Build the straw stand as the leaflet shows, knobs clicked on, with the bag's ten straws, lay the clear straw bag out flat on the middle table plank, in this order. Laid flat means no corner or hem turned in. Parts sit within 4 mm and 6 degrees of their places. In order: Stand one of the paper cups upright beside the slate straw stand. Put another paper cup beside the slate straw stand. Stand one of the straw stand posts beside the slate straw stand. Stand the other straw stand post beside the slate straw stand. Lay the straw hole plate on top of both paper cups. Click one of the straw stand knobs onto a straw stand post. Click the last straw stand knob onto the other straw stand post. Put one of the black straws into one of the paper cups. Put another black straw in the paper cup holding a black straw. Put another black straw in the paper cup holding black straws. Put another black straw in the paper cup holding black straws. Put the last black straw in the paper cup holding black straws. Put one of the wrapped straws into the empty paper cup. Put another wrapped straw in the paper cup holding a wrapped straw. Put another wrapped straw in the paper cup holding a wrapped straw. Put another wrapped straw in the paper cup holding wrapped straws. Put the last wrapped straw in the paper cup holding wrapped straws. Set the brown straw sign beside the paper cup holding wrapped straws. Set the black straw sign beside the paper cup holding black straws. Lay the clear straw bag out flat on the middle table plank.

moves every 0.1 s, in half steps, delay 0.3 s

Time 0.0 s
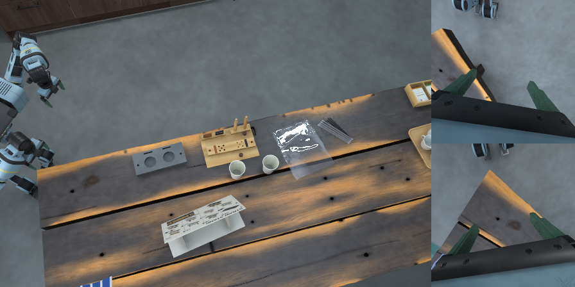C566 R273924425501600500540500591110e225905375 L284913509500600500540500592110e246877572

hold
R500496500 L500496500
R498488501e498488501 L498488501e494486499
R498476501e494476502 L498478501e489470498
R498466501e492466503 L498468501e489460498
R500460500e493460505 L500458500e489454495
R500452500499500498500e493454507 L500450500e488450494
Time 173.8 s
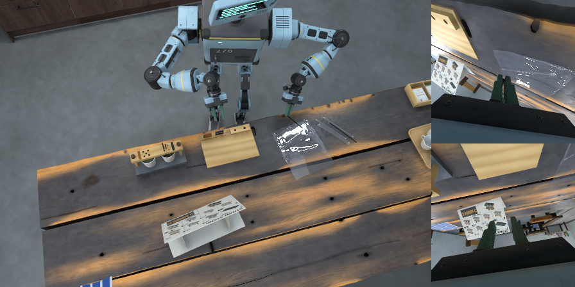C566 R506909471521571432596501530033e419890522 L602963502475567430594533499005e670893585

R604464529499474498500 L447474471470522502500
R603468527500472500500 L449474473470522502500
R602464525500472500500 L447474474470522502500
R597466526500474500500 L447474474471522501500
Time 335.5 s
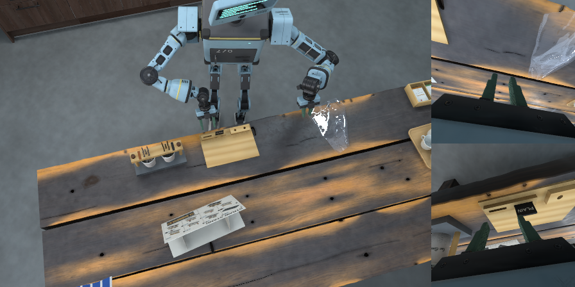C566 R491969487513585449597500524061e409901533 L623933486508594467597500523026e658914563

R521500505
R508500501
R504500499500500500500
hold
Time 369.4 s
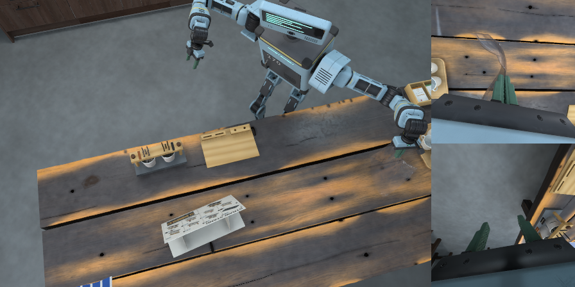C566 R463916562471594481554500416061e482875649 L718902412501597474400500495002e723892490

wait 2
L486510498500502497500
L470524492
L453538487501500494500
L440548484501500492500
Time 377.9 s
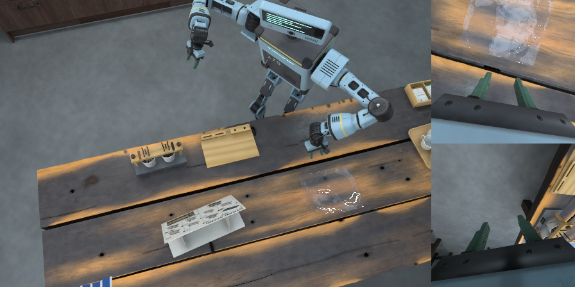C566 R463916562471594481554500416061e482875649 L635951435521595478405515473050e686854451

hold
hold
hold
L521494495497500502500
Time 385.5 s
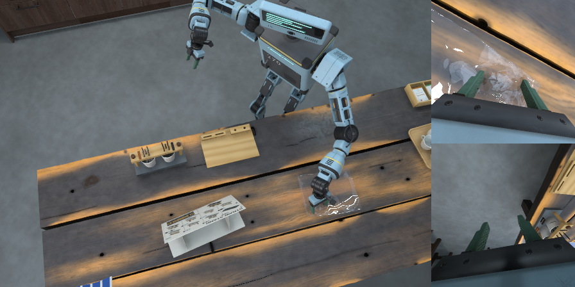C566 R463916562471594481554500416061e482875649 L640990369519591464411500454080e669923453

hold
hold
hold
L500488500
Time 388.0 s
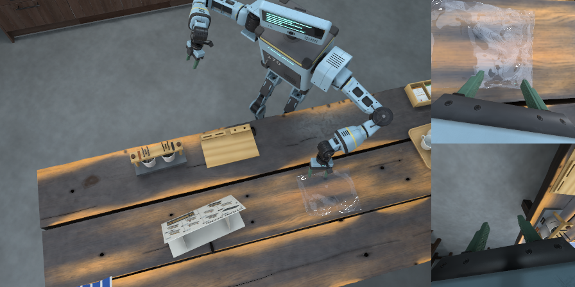C566 R463916562471594481554500416061e482875649 L638970411500594466400500502080e703891460

L494514499
L488528501
L482540503
L481544501
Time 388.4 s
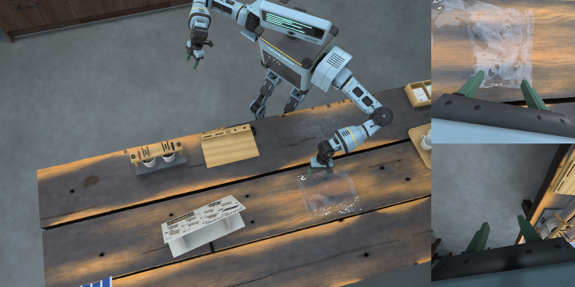C566 R463916562471594481554500416061e482875649 L637970411499594466400500502080e703890460

L479546505
L481542504
L484534502
L487528499
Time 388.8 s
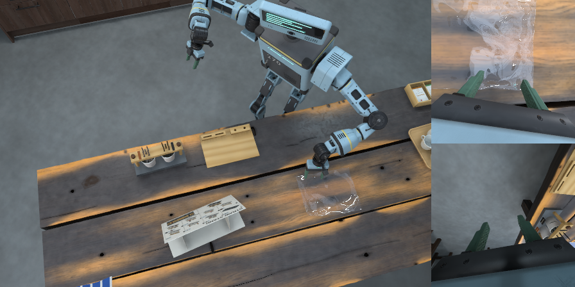C566 R463916562471594481554500416061e482875649 L634979411499594466400500502080e701902462

L488524501
L490522500
L490518500
L493514497
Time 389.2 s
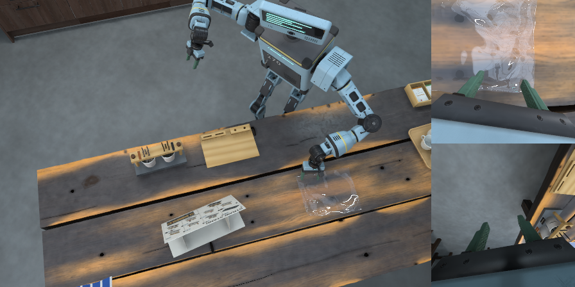C566 R463916562471594481554500416061e482875649 L630986412499594466400500502080e698911463

L497510500
L498504501
L498502501
hold
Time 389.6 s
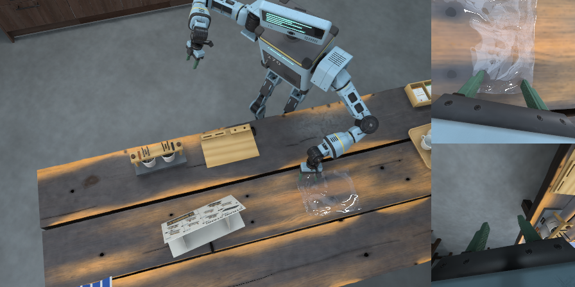C566 R463916562471594481554500416061e482875649 L628990412499594466400500502080e695915463

hold
L500486500
L500468500
L502454499
L506450501
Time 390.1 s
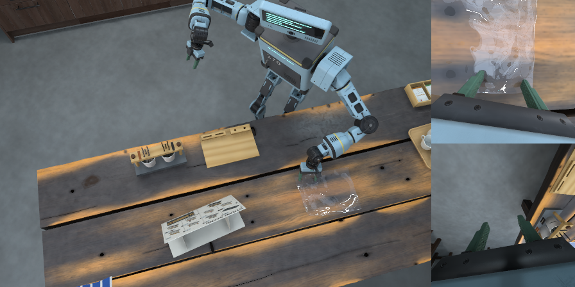C566 R463916562471594481554500416061e482875649 L628990412499594466400500502080e695916463

L515448504
L525448507500498500500
L537454510498494501500
L547460511498492504500
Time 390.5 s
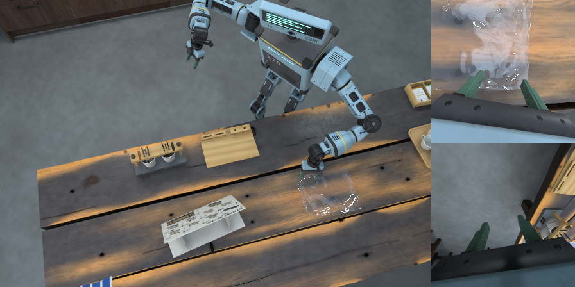C566 R463916562471594481554500416061e482875649 L629981412499594466400500502080e697910462

L551462513496492505500
L553462516496492505500e492334489
L563462519498490504500e483344500
L572458518498488504500
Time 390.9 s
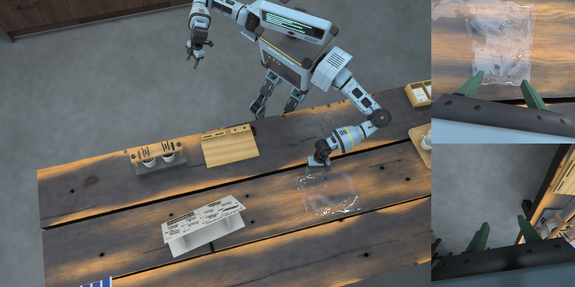C566 R463916562471594481554500416061e482875649 L637972414499593464400499498080e703891460

L584456521498488504500
L591450524496488505500
L595448526495486506500
L592450525496486505500
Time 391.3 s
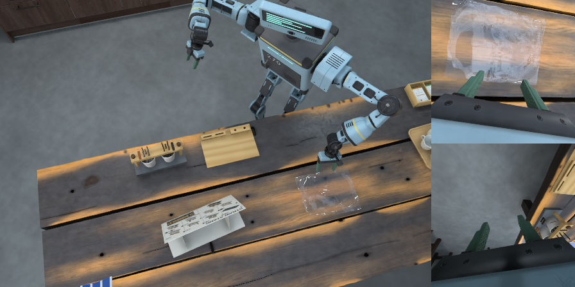C566 R463916562471594481554500416061e482875649 L650963417499592462401495491080e701858460

L593450524496486505500e514436574
L587454522496488505500e516450574
L570462519497490502500e509462560
L552472514498492501500
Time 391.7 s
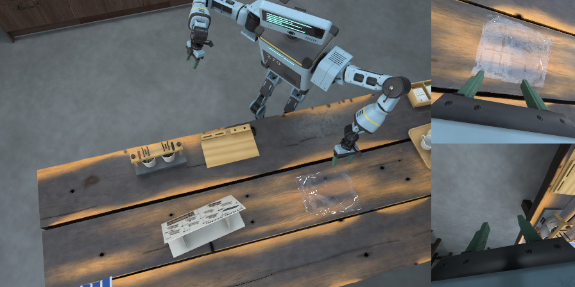C566 R463916562471594481554500416061e482875649 L669952423499591459402490481080e701837473

L531484509
L517492503498498501500
L507496500
L504498499
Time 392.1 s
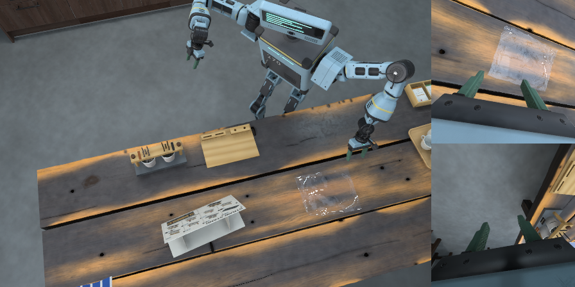C566 R463916562471594481554500416061e482876649 L685944427499590456404487474080e703828486

L503500500
hold
hold
L488508487502496499480
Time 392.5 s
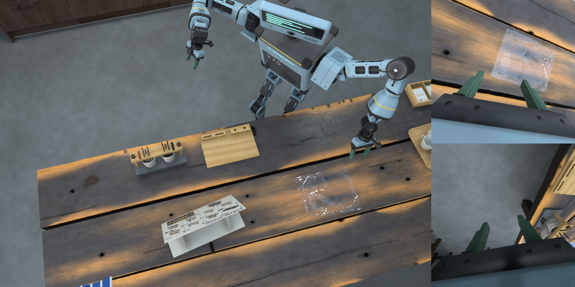C566 R463916562471594481554500416061e482875649 L687943427499590456405486473080e704827488

L472516471500494497500
L453528448500490497500
L438534431499488496500
L429540425501486494500e485566417
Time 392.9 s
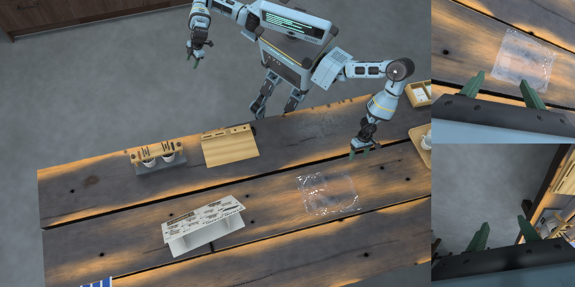C566 R463915562471594481554500416061e482875649 L687943427500590456405486472076e703827486

L429540425501486494500e491580425
L429540425499486496500e497596434
L434536429499488496500e503612446
L452526446500490497500
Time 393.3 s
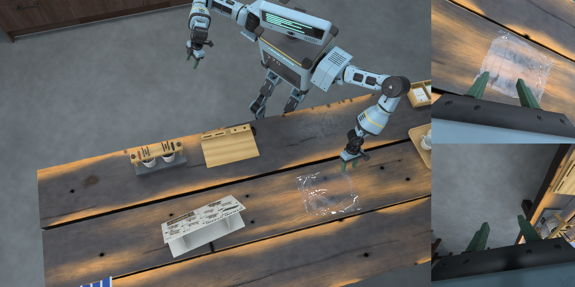C566 R463916562471594481554500416061e482875649 L672951411508590457408490463060e700838471

L468518466499494498500
L474512474499496498500
L475512476499496498500
L480512475499496498500
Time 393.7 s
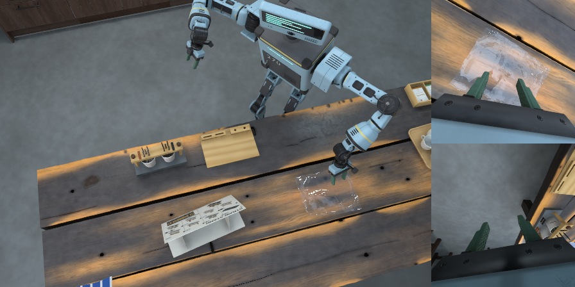C566 R463916562471594481554500416061e482876649 L661958398514590459411493455060e700859459

L481512474499494498500e513652518
L478518469499492498500e488674518
L466522463499492498500e457652506
L461524459499494496500e434618493
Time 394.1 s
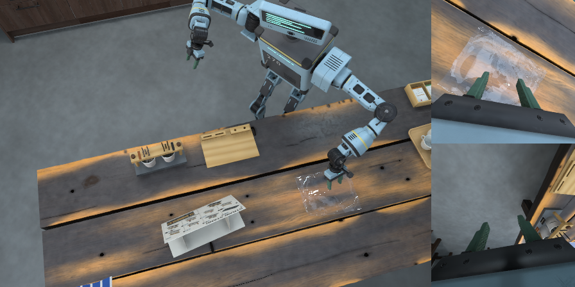C566 R463916562471594481554500416061e482876649 L656961394516590459412494453060e703878459

L453524452499492496500e416598486
L442532440499488496500e391582475
L436540431498488494500e376558464
L433536427498488494500
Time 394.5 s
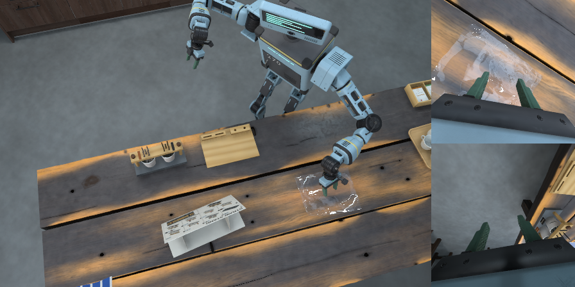C566 R463915562471594481554500416061e482875649 L649965385520590461415496447060e696910460

L441538439498488494500
L460540458498492497500
L480544475
L495546486
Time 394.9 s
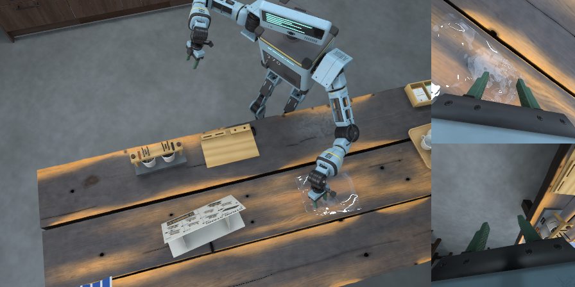C566 R463916562471594482554500416061e482875649 L637973373526589463420499440060e670923454

L501544494497500500500
L500536500
L500528500
L502522499
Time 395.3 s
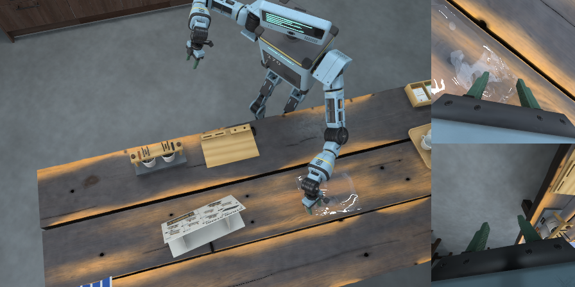C566 R463916562471594481554500416061e482875649 L631982367529589464422501438060e656924451

L502516499
L499508498
L499506498
hold
